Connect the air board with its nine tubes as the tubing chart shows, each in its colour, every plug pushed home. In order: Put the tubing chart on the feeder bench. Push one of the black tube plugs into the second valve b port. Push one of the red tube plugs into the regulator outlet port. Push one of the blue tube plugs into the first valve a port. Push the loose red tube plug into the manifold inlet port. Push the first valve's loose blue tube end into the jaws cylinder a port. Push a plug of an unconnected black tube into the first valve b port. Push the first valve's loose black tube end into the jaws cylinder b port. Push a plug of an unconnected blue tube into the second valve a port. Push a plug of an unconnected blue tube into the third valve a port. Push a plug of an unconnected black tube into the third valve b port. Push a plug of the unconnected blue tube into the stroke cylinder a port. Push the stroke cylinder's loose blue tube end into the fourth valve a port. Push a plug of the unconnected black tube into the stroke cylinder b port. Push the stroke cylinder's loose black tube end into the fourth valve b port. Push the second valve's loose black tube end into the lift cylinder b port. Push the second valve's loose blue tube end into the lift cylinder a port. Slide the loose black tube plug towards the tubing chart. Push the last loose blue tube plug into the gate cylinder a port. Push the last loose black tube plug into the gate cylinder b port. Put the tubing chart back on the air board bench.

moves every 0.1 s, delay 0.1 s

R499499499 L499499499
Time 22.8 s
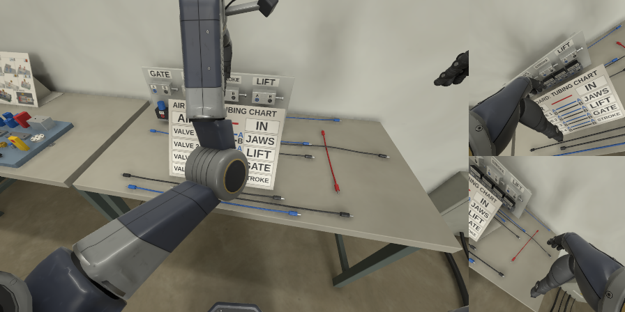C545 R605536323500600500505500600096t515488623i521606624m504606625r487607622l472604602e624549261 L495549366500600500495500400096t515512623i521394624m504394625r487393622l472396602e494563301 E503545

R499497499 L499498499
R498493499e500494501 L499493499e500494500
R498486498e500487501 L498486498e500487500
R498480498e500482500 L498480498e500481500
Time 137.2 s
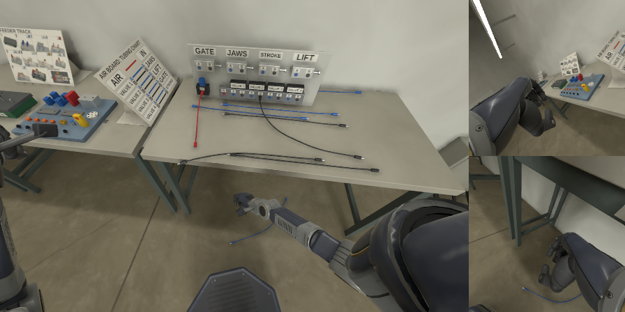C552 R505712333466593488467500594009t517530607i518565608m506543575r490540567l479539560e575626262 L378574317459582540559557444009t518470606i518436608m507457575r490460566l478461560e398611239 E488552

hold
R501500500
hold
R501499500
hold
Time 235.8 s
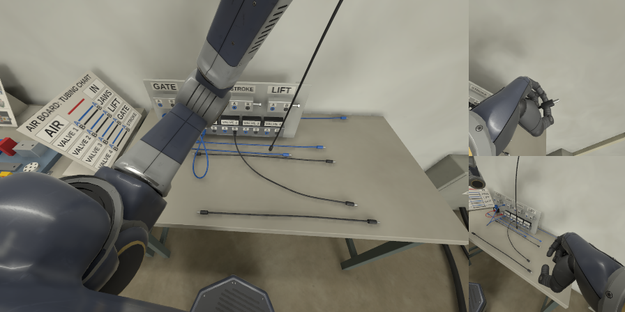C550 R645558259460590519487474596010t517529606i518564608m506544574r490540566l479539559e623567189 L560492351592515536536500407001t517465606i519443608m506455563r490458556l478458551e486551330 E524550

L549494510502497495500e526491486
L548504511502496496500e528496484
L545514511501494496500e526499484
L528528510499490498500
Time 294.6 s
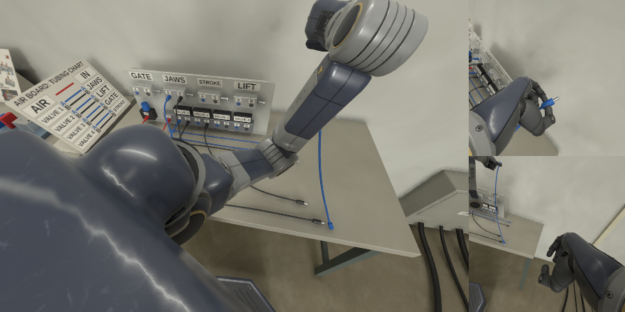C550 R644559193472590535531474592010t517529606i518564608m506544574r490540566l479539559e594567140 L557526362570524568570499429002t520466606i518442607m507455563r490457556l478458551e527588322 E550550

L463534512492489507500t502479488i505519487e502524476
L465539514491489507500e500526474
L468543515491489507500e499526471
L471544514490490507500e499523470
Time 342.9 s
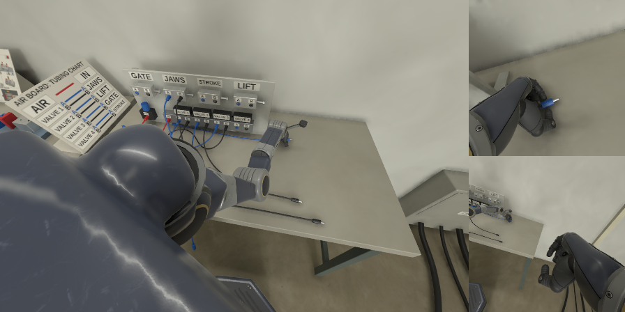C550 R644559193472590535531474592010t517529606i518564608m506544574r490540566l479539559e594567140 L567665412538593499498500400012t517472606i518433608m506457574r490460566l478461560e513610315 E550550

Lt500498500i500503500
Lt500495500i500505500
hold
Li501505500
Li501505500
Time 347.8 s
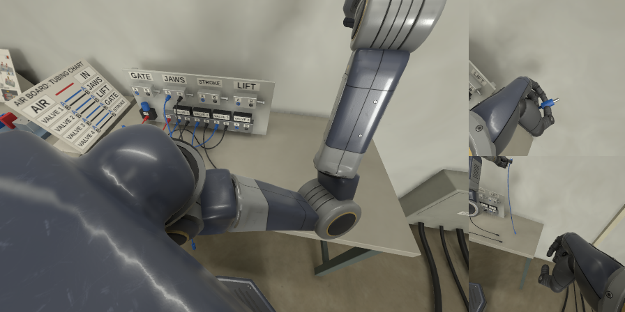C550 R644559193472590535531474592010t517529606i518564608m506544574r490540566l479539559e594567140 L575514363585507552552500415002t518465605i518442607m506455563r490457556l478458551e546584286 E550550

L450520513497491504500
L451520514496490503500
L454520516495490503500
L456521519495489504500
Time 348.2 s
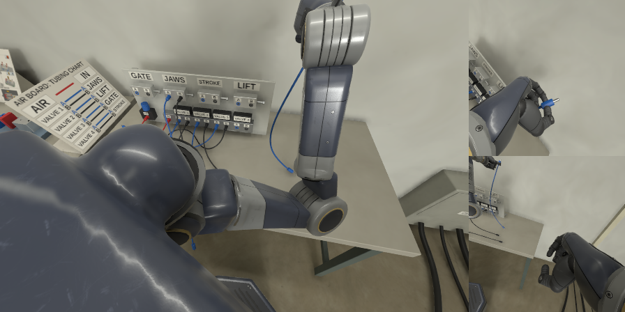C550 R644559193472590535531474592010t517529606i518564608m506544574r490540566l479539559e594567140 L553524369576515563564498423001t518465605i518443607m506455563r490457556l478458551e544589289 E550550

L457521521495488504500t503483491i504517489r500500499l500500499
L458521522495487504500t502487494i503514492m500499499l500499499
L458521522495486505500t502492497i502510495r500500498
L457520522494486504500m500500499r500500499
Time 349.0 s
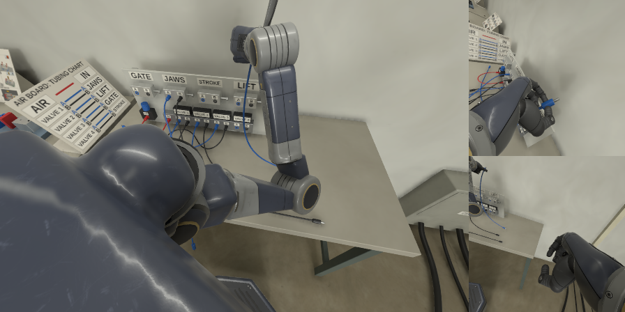C550 R644559193472590535531474592010t517529606i518564608m506544574r490540566l479539559e594567140 L516544389545536582588497453002t519466606i518442608m506455562r490457555l478457550e537594302 E550550

L472518511495493503500
L488506504498497501500
Lt500491495m500500501r500500501l501501501
hold
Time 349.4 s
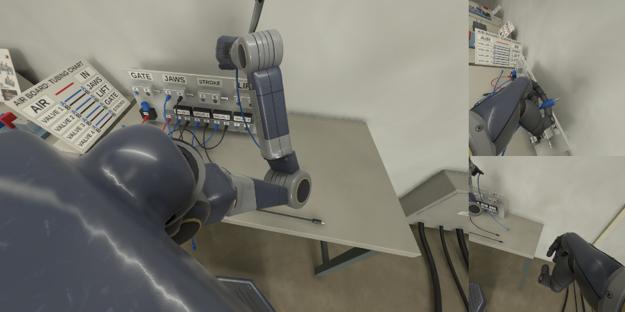C550 R644559193472590535531474592010t517529606i518564608m506544574r490540566l479539559e594567140 L506551393536543583592498461003t519466606i518443608m506455562r490457555l478457550e534596305 E550550

hold
Lt501491496
hold
L498499501
hold
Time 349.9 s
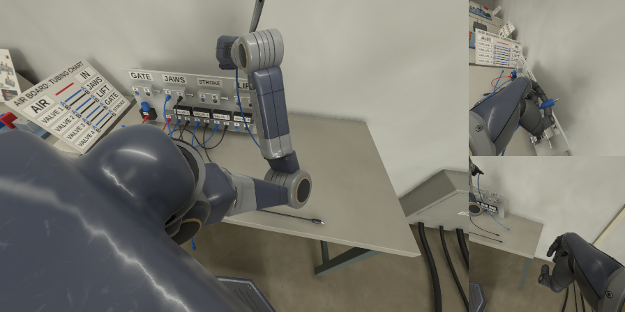C550 R644559193472590535531474592010t517529606i518564608m506544574r490540566l479539559e594567140 L507551393536543583592498461002t518466606i518442608m506455563r490457556l478458551e534596305 E550550

hold
hold
L483515508496497502500
L468530515491493504500e492505508
L464537516489493504500
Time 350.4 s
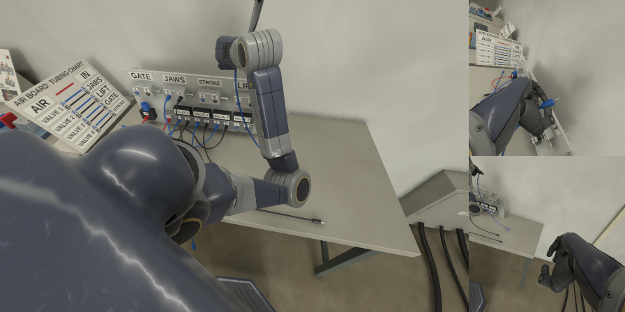C550 R644559193472589535531474592010t517529606i518564608m506544574r490540566l479539559e594567140 L504553395533546582593499463002t518466606i518442608m506455563r490457556l478458551e532597307 E550550

L466538513488494504500t501489494i503512492
L469541510487495504500t500491496i502510494
L470543509486496504500
L471543509486497503500
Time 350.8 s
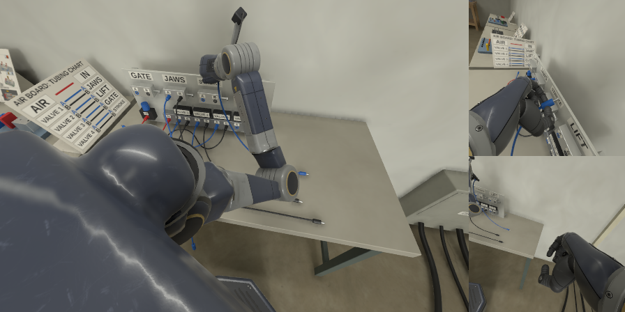C550 R644558193472590535531474592010t517529606i518564608m506544574r490540566l479539559e594567140 L491569400523560577596499471002t518466606i518443608m506455563r490457556l478458551e528600310 E550550

L471543509486497503500t501490495i502511494
L471544509486497504500t502488493i503513492
L472544509486497504500t501491495i502510494
L473543509486497503500t501491496
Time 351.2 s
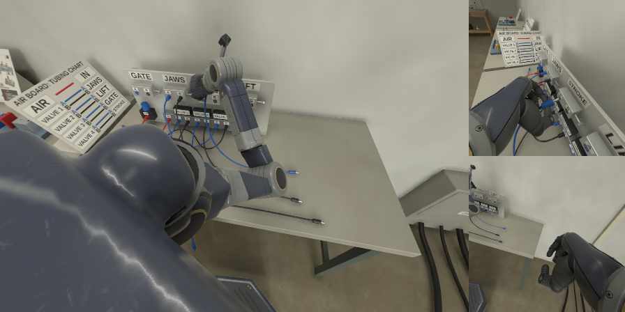C550 R644559193472590535531474592010t517529606i518564608m506544574r490540566l479539559e594567140 L476592404515578561597499477002t518466606i518443608m506455563r490457556l478458551e522603314 E550550

L474541510487498503500
L480536514490498503500t501489495i503512493
L487530518493498502500t501487493i503514491
L495520521496499501500t501484491i502516489
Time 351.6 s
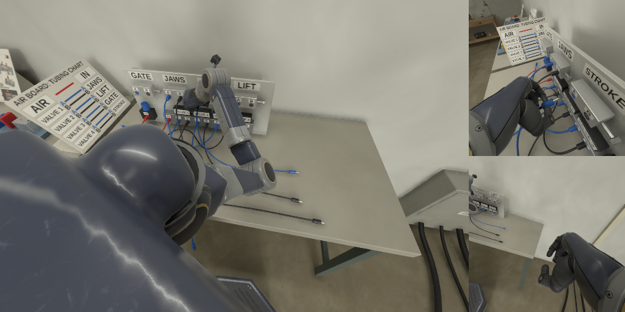C550 R644559193472590535531474592010t517529606i518564608m506544574r490540566l479539559e594567140 L466611408509589545598500481002t518466606i520442608m506455563r490457556l478458551e516605318 E550550

L500511520t503482490i498517488
L501504512t504481489i502519487
Li504518487
Lt503483491i503516489
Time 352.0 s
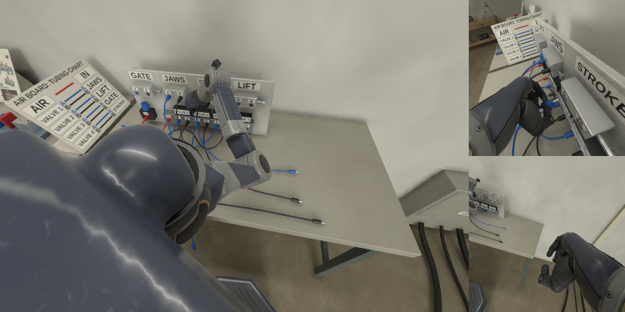C550 R644558193472590535531474592010t517529606i518564608m506544574r490540566l479539559e594567140 L465617416508591541598500482002t517465605i519443607m506455563r490457556l478458551e513603322 E550550

Lt502488494i502513492m500500499r500499499l500499499
L499500500t502492496i502509495
Lr500500499
Li499510494
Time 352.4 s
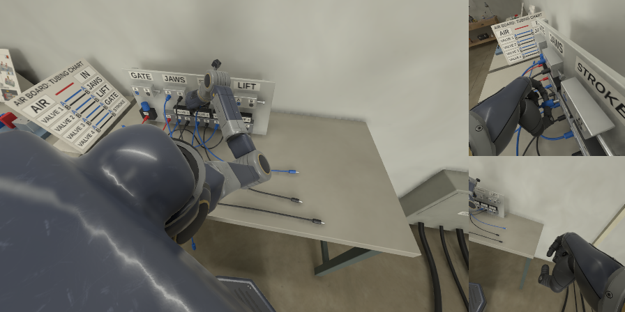C550 R644559193472590535531474592010t517529606i518564608m506544574r490540566l479539559e594567140 L465617416508590542598500482002t517465605i521443608m506455562r490456556l478458551e513603322 E550550

hold
hold
hold
hold
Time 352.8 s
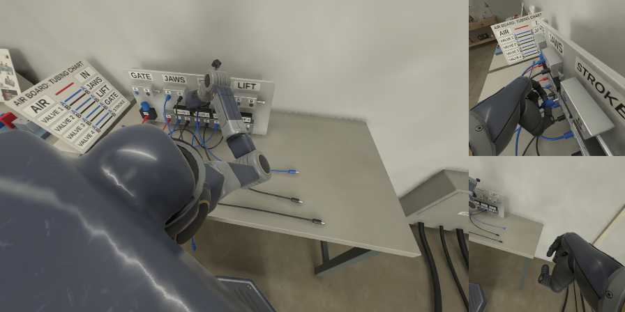C550 R644559193472590535531474592010t517529606i518564608m506544574r490540566l479539559e594567140 L465617416508590542598500481002t518466606i520442608m506455562r490457555l478457550e513603322 E550550

hold
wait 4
L499504504
L500507508
L500505507
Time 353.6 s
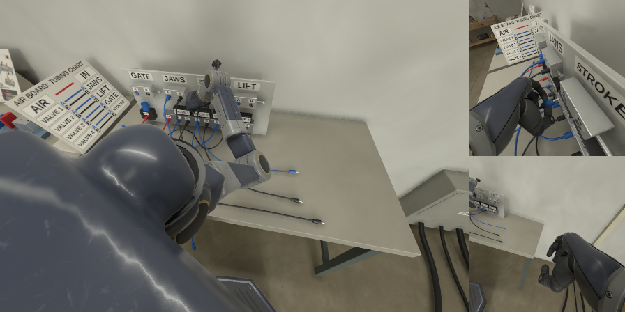C550 R644559193472590535531474592010t517529606i518564608m506544574r490540566l479539559e594567140 L465618417508590542598500482002t518466606i520442608m506455562r490457555l478457550e513603323 E550550

L499502504
L499500503
L499499503
L500499503
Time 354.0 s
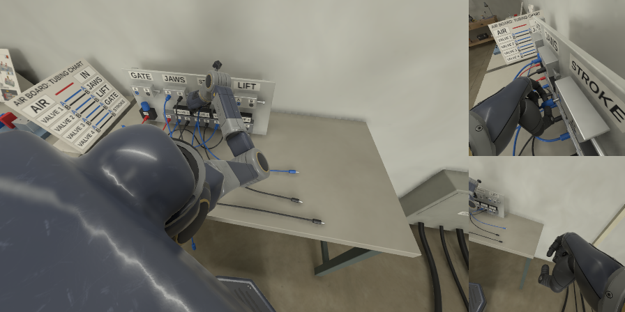C550 R644558193472590535531474592010t517529606i518564608m506544574r490540566l479539559e594567140 L465619419508591542598500481002t518466606i520442608m506455562r490457555l478457550e512602324 E550550

L500499503
L501497503t501490496i501511494m500500501r500500501l500501501
L501496503t502488494i502513492
L501496504t503486493i503515491
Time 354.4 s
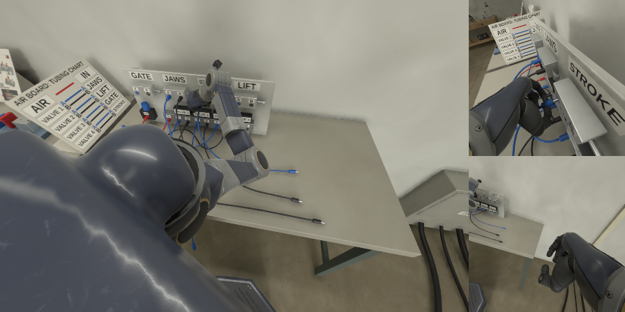C550 R644559193472590535531474592010t517529606i518564608m506544574r490540566l479539559e595567140 L466619420508591542598500482002t518466605i519442608m506455562r490457555l478458550e512602325 E550550

L501496504t504483491i504517489
Lt504482490i504518488l501500500
L501498502t504480488i505520486
hold
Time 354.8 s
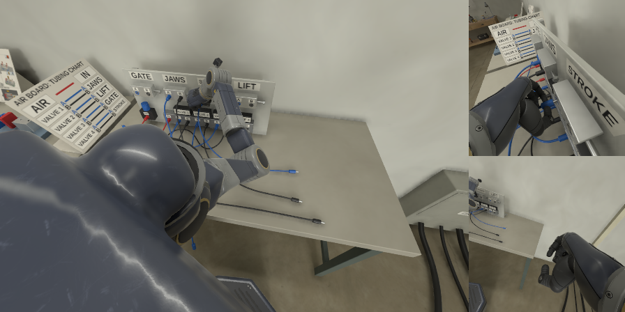C550 R645559193472590535531474592010t517529606i518564608m506544574r490540566l479539559e595567140 L466617421508591542598500482002t518465605i518443607m506455563r490457556l478458551e512601326 E550550

hold
L500498503
L500497506
L501496507
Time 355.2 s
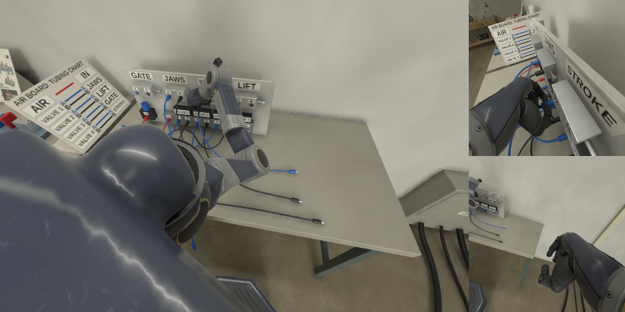C550 R644558193472590535531474592010t517529606i518564608m506544574r490540566l479539559e595567140 L466618421508591542598500482002t518465605i518443607m506455563r490457556l478458551e512601326 E550550

L502497509
L503497510
L503496510
L502497510
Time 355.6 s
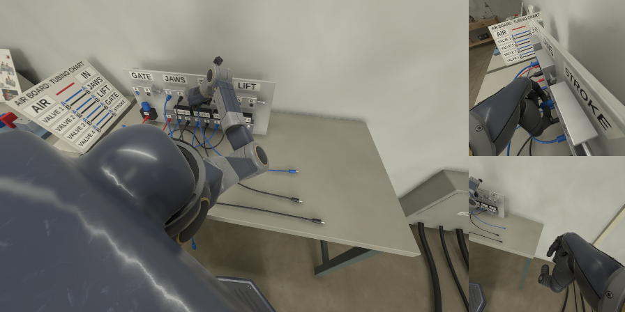C550 R645559193472589535531474592010t517529606i518564608m506544574r490540566l479539559e595567141 L466617423508591541598500482002t516465605i518443607m506455563r490457556l478458551e512599328 E550550

L501498509
L502498507
L502499508
L503498508
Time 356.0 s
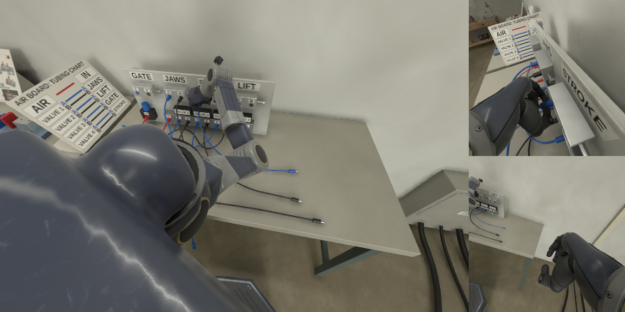C550 R645559193472589535531474592010t517529606i518564608m506544574r490540566l479539559e595567141 L466617424508591541598500482001t516465605i518443607m506455563r490457556l478458551e511599329 E550550

L504497508
L503497509
L502497508e502494503
L500498503e503497499
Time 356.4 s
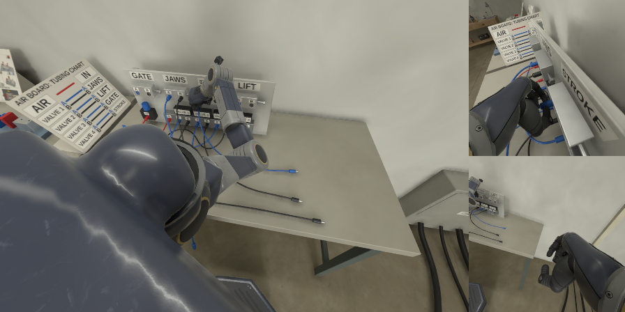C550 R645559193472590535531474592010t517529606i518564608m506544574r490540566l479539559e595567141 L467617425508591541598500483001t515465605i518442607m506455563r490457556l478458551e511599329 E550550

L499500499e502502497
L499500499t505480488e502502498
hold
hold
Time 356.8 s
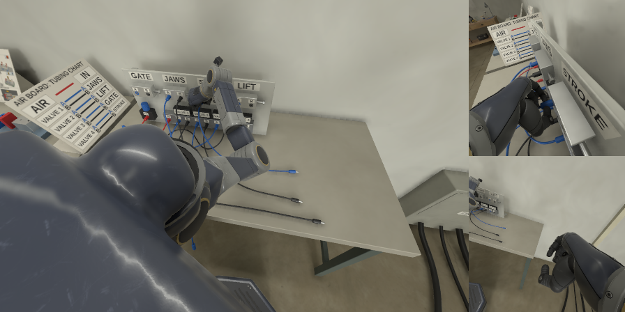C550 R645559193472590535531474592010t517529606i518564608m506544574r490540566l479539559e595567140 L466617423508590542598500482002t517465605i518443607m506455563r490457556l478458551e512599327 E550550

hold
Lt502484491i503516490
Lt501494497i501506497
Lt500501500i500499500
Lt500502500i499498500
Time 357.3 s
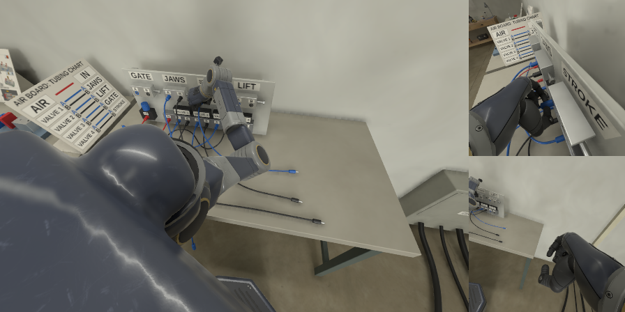C550 R644559193472590535531474592010t517529606i518564608m506544574r490540566l479539559e594567140 L466617423508590542598500482002t516465606i519442608m506455563r490457556l478458551e512599327 E550550

Lt500504500i499498499
Lt500504500i499497499
Lt500504500
Lt501501500i500497500m500501502r500501502l500501501
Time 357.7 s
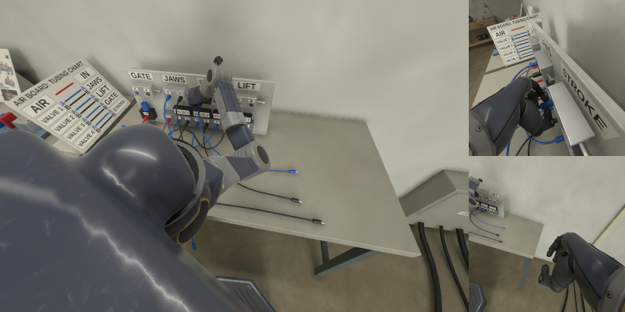C550 R644559193472590535531474592010t517529606i518564608m506544574r490540566l479539559e594567140 L466617423508590542598500481008t516470606i518438607m506455563r490457556l478458551e512599327 E550550

Lm500501506r500502503l500502504
Lm500502507r500504505l500501503
L499498498m500501507r500502506l501501505
L498489494m500500506r500500504
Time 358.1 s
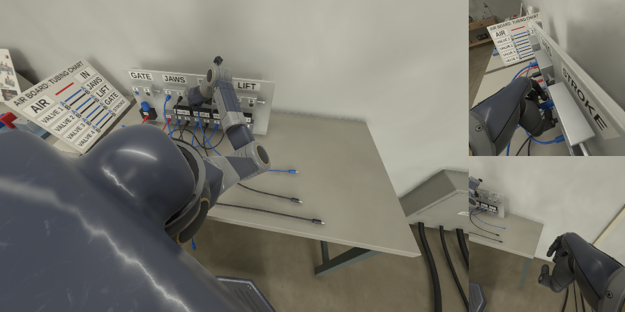C550 R644559193472590535531474592010t517529606i518564608m506544574r490540566l479539559e594567140 L466617423508590542598500482009t517470606i518436607m506457569r490460560l478460554e512599327 E550550

L499480489500501500500r500499503l500500503
L509481481500505500500r500500502l500500502
L521490475500510501500m500500501r500500502l500500502
L531505474499515501500r500500502
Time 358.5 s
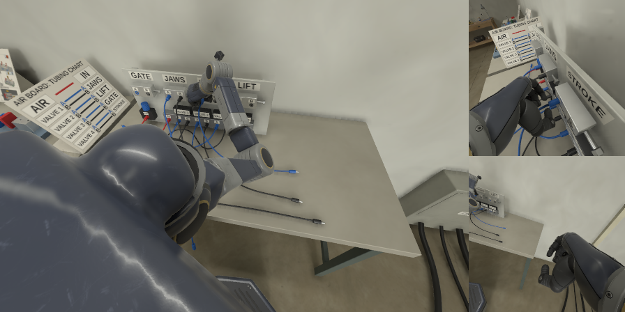C550 R644558192472590535531474592010t517529606i518564608m506544574r490540566l479539559e595567140 L469610417510590542597500476009t517470606i518436607m506456573r490460564l478460558e515599325 E550550

L536516476499517501500
L538520477499518500500
L539519476499518500500
L540519476499518501500
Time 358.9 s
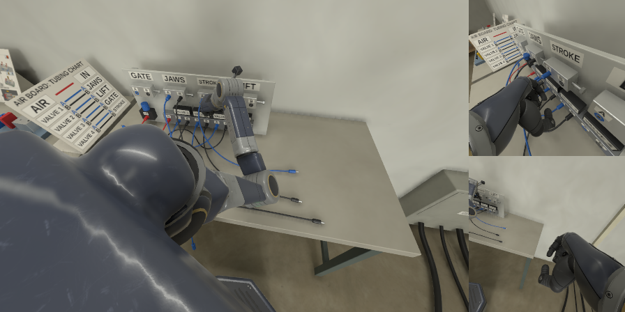C550 R644559193472590535531474592010t517529606i518564608m506544574r490540566l479539559e594567140 L486617406519591537587501451009t517470606i518436607m506457574r490459566l478460559e518609310 E550550

L540521477499518501500
L539521477499518500500e493516468
L538520477499518500500
L538519477499519500500
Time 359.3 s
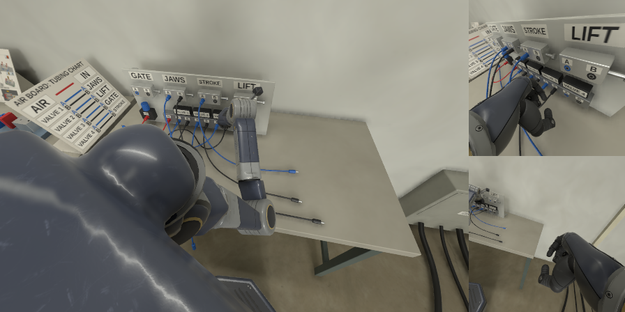C550 R644559193472590535531474592010t517529606i518564608m506544574r490540566l479539559e594567140 L505626395527592530571502429009t517470606i518436607m506457574r490459566l478460559e515618295 E550550

L538520478498519500500l500501501
L539520477499518501500
L540521476499518500500
L539521476499518500500
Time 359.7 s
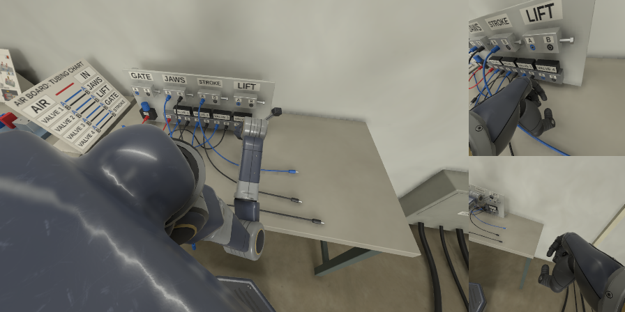C550 R644559193472590535531474592010t517529606i518564608m506544574r490540566l479539559e594567140 L524635384533592520548502412009t517470606i518436607m506457574r490460566l478461560e508625283 E550550

L538521477499518501500
L539521478499518500500
L540520478499518500500
L539519477499518500500
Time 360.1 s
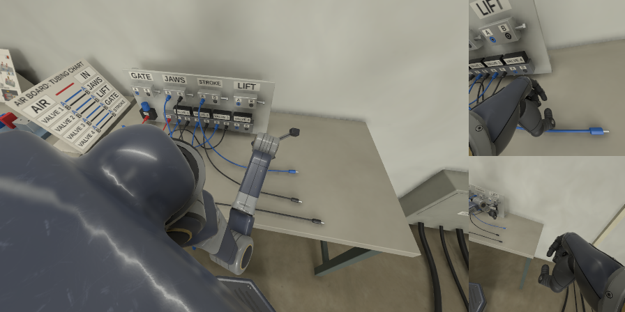C550 R644559193472590535531474592010t517529606i518564608m506544574r490540566l479539559e594567140 L542645373536593509522501402009t517470606i518436607m506457574r490460566l478461560e500628277 E550550

L537517477499517500500
L530514481499514500500
L522511487500511500500
L511506493500506500500
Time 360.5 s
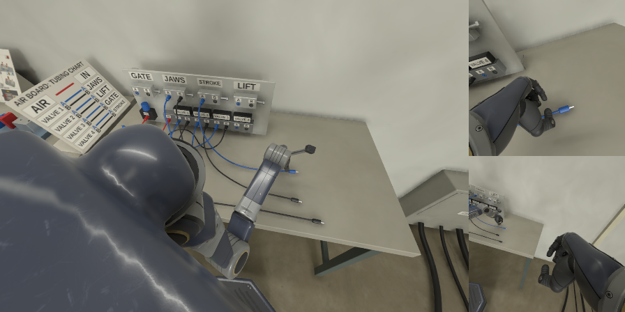C550 R644559193472590535531474592010t517529606i518564608m506544574r490540566l479539559e594567140 L556651364536593500500500400009t517470606i518436607m506457574r490460566l478461560e497629276 E550550

hold
L499499500
hold
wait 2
L503511501500501500500t500502500i499498500
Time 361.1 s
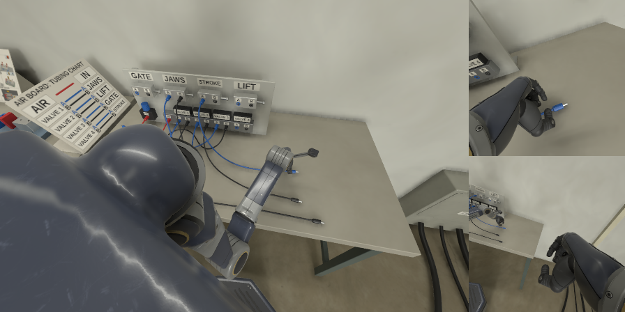C550 R644559193472590535531474592010t517529606i518564608m506544574r490540566l479539559e594567140 L559653363536593498495500400009t517470606i518436607m506457574r490460566l478461560e496629276 E550550

L506522502500503500500
L506522502t500502501
L505517501i500499500
L504513500
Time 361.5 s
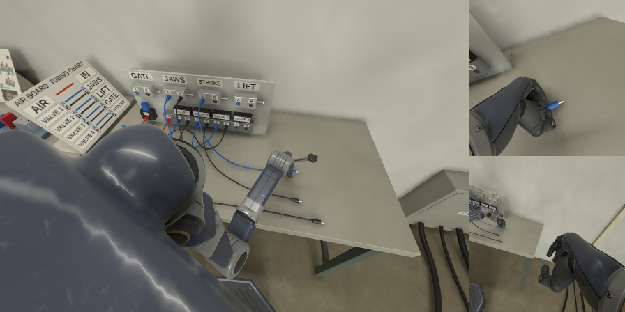C550 R644559193472590535531474592010t517529606i518564608m506544574r490540566l479539559e594567140 L562660363535594497492500400012t517472606i517434608m506456574r490460566l478461560e496629276 E550550

L503511500
L501506500
hold
L499500500
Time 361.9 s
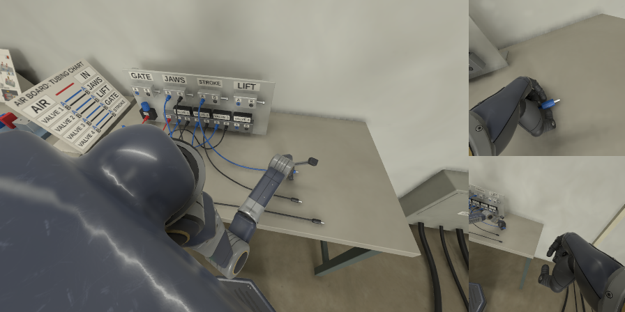C550 R644559193472590535531474592010t517529606i518564608m506544574r490540566l479539559e594567140 L564665363535593497492500400012t517472607i517434608m506456574r490460566l478461560e497629276 E550550

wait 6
Lt500495500i500505500
hold
L499500500
Li500505500
Lt500499500i500505500
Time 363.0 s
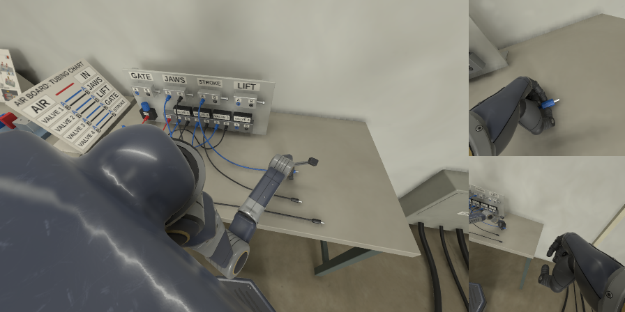C550 R644559193472590535531474592010t517529606i518564608m506544574r490540566l479539559e594567140 L564665363535593497492500400006t517468606i518438608m506457574r490460566l478461560e497629276 E550550

L499500500t500499500
Lt501498498i501503498l501500499
Lt501489494i502510493m500500498r500500498l501499498
Lt503481489i504517488m500500497r500500497l501500497
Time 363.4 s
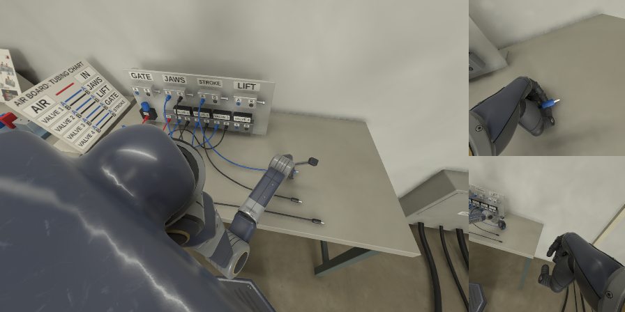C550 R644559193472590535531474592010t517529606i518564608m506544574r490540566l479539559e594567140 L564665363535593497492500400004t517468606i518441608m506457574r490460566l478461560e497629276 E550550

Lm500500497l501500497
Lt502485493i503514493m500500497r500500497l501500497
Lt501490496i502510496m500500497r500500497
L498494500500500497500t501492497i502509497m500500497l500500498
